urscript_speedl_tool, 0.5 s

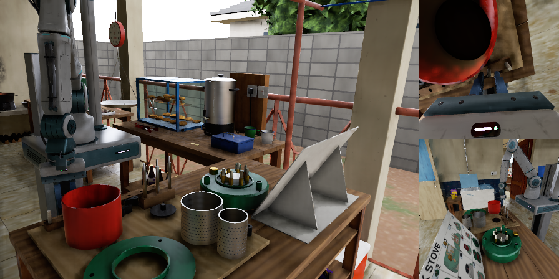R -403 401 771, 0 100 0, -86 0 -51, 24. Camera 1279, 1 26 97, 100 -2 0

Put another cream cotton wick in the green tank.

speedl(in_tool([0.000, -0.001, 0.023, 0.00, 0.00, 0.00]), a=5)
rq_move(199)
